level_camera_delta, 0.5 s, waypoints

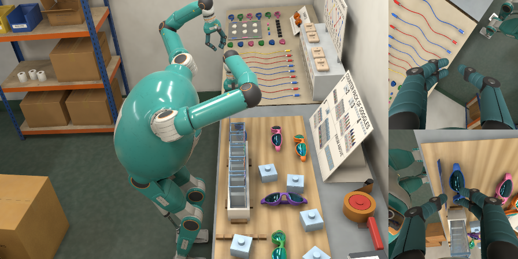R 75 1090 1575, 2 98 -20, 100 -4 -8, 22, tips 0 -20 145, 12 19 146, -12 19 147. L 19 952 1926, 18 98 -1, -90 16 -41, 16, tips 0 17 145, 12 -16 146, -12 -16 147. Base. Camera 1220, -6 60 79, 99 11 0

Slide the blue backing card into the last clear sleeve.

R474551567459501507499t500501500i500500500m500500500 L500500500500500500499t500500500i500501500m500500500 B500500500
